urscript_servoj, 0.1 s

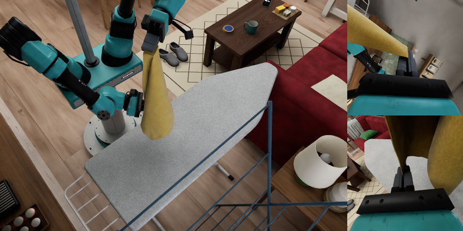R joints -8 30 115 121 36 -161, 596 -3 1056, 64 72 -27, 75 -66 0, 2. L joints -30 21 70 29 44 50, 633 -19 1425, 45 -82 -35, 32 -22 92, 2. Camera 1168 -358 2008, -43 35 -83, 63 78 0
servoj([-0.1370, 0.5282, 2.0096, 2.1190, 0.6198, -2.8147]) # right
rq_move(250) # right
servoj([-0.5250, 0.3619, 1.2140, 0.5097, 0.7672, 0.8721]) # left
rq_move(250) # left

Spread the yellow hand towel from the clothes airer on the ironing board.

servoj([-0.1358, 0.5285, 2.0074, 2.1155, 0.6194, -2.8114]) # right
rq_move(255) # right
rq_move(254) # left
